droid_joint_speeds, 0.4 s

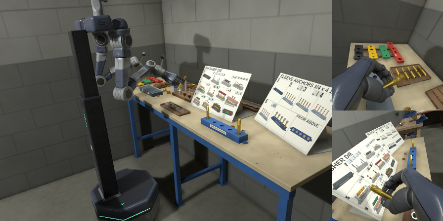R joints -32 -6 5 112 124 82 -49, 461 -217 194, 79 0 -62, 0 -100 0, 10, tips 15 34 124, 23 58 125, 6 59 125, -10 43 56, -22 42 51. L joints -25 -10 18 114 137 70 -63, 461 308 180, 74 0 -67, 0 -100 1, 10, tips 15 -35 124, 23 -60 125, 7 -59 125, -10 -43 56, -22 -42 51. Torso joints 744. Base. Camera -369 -1565 595, 43 83 -35, 87 -48 -8

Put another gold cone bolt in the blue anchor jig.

[0.00, -0.01, 0.00, 0.01, 0.00, 0.00, 0.00, 1.00, 0.000, 0.000, 0.000, 0.000, 0.000, 0.000, 0.000, 0.000, 0.000, 0.000, 0.000, 0.000, 0.000, 0.000, 0.000, 0.00, -0.01, 0.00, 0.01, 0.00, 0.00, 0.00, 1.00, 0.000, 0.000, 0.000, 0.000, 0.000, 0.000, 0.000, 0.000, 0.000, 0.000, 0.000, 0.000, 0.000, 0.000, 0.000, 0.000, -0.010, -0.195, 0.000]
